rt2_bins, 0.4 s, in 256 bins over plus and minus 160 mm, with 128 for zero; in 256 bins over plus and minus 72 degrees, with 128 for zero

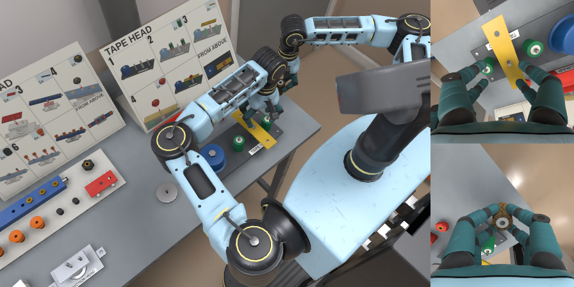R 435 -256 951, 0 0 -100, -67 -74 0, 9, tips 19 -12 131, 19 13 131, -19 13 130, -19 -12 130. L 373 -99 982, 0 0 -100, 41 91 0, 51, tips 19 34 131, 19 -33 131, -19 -34 131, -19 33 131. Base. Camera 14 370 1816, 39 -32 -87, -64 -77 0

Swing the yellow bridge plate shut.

0 128 128 128 128 128 128 255 128 128 128 128 128 128 128 128 128 128 128 128 128 135 104 128 128 149 139 128 128 128 128 128 128 128 128 128 128 128 128 128 128 128
